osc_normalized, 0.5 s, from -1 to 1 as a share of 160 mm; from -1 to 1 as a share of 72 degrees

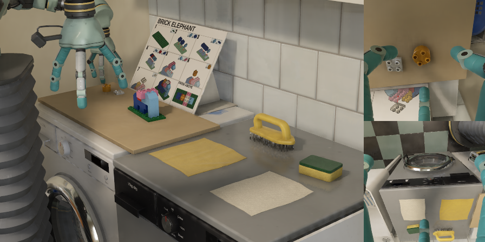R 400 -376 318, 0 0 -100, 0 100 0, 142, tips 0 -82 147, 71 41 147, -71 41 147. L 341 635 74, 0 0 -100, -83 56 0, 83, tips 0 49 146, 43 -25 147, -43 -25 147. Base. Camera 554 -1562 664, 3 94 -34, 100 -4 -3

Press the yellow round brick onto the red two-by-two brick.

[0.000, 0.000, 0.000, 0.000, 0.000, 0.000, -1.00, 0.000, 0.000, 0.000, 0.000, 0.000, 0.000, 0.000, 0.000, 0.000, -0.011, 0.001, -0.176, 0.000, 0.000, 0.000, 0.29, 0.000, -0.083, -0.002, -0.078, 0.048, -0.006, 0.078, 0.045, -0.006, 0.000, 0.000, 0.000]
